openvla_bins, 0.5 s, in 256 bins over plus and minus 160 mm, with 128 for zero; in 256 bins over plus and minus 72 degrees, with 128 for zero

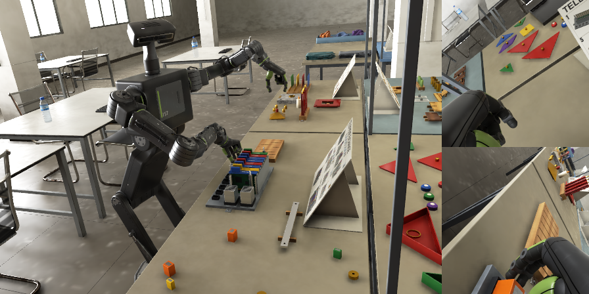R 70 66 1770, 43 87 24, 30 -39 87, 29, tips 13 23 124, 23 67 126, 5 67 126, -10 42 56, -22 42 51. L 271 -276 1794, 10 93 36, -97 0 26, 35, tips 15 -12 124, 15 -81 126, 6 -43 74, -10 -41 66, -22 -39 59. Base. Camera 756, -10 -93 -36

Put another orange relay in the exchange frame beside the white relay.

111 117 77 128 131 129 92 129 129 128 128 128 128 129 128 128 128 127 132 128 126 133 128 128 128 128 128 128 92 128 128 128 128 128 128 128 128 128 128 128 128 128 128 128 128 128 128
